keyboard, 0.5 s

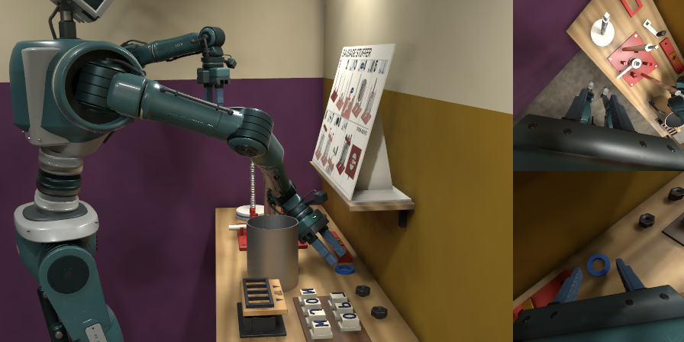R 192 488 1336, 64 71 -29, -42 0 -91, 62. L -129 154 1710, 0 100 0, 62 0 -78, 40. Base. Camera 1326, 0 20 98, 100 1 0

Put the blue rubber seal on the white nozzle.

R> d7 f2 s3 e1
